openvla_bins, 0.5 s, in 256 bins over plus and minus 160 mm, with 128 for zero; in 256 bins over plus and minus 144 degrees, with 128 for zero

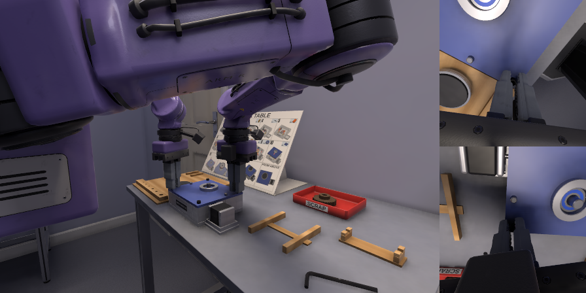R 45 105 577, 2 99 14, -79 -7 61, 9. L -132 104 615, 2 99 14, -52 13 -84, 9. Base. Camera 253, -2 -99 -14

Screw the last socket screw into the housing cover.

128 128 128 129 182 136 0 128 128 128 129 182 136 0 128 128 128
